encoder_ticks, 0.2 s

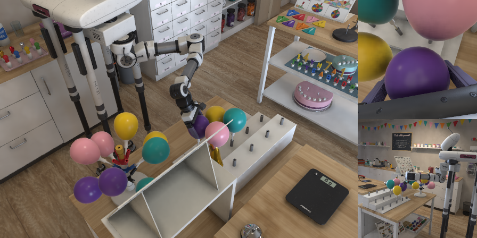R joints -52 94 92 122 113 87 86, 732 -35 967, 39 14 -91, 37 -93 1, 105. Torso joints 687. Base. Camera 1327 -838 2004, -48 53 -70, 77 63 -5
1462,3112,3090,3438,3329,3043,3029,105,687,0,0,2048

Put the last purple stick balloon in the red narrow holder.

1459,3138,3051,3434,3285,3059,3041,100,687,0,0,2048
